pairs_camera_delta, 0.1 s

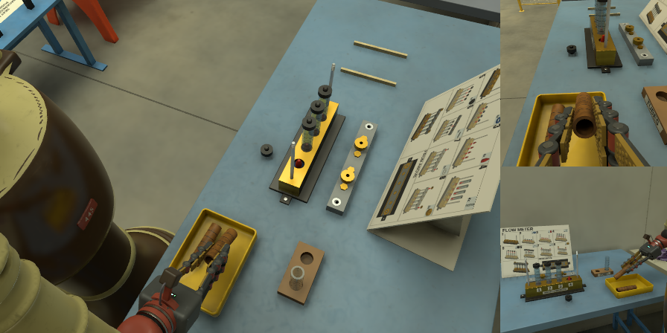R -72 175 776, 41 -38 83, 89 35 -28, 23. Camera 1668, -7 -51 -86

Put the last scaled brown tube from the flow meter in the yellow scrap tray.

position x=+2 y=+13 z=+21 rotation rx=+0.1 ry=-0.1 rz=-0.2 grip=-6
